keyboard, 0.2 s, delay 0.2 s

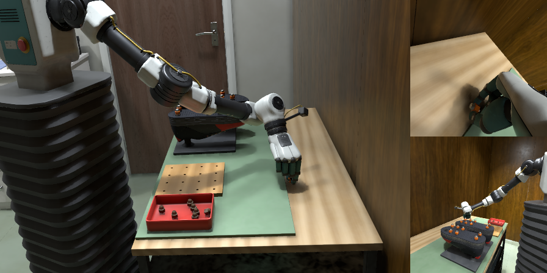R 202 616 1106, 0 100 0, 27 0 -96, 5, tips 15 32 124, 16 59 126, 7 43 69, -10 40 61, -21 39 55. Base. Camera 1439, -3 38 92, 100 9 0

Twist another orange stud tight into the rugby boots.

> r15 s1 x5 middle 0 0 -2 ring 0 1 -1 little 0 1 -1
